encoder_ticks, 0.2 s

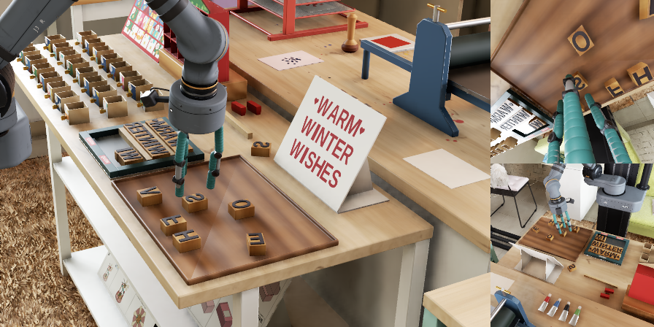R joints 88 -72 34 106 3 51 -45, 415 -197 60, 0 21 -98, 4 -98 -21, 58. Torso joints 731. Base. Camera -115 -1456 766, 41 80 -44, 89 -45 1
3054,1228,2437,3260,2086,2632,1539,58,731,0,0,2048

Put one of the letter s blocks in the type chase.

3055,1226,2441,3261,2090,2625,1539,58,731,0,0,2048
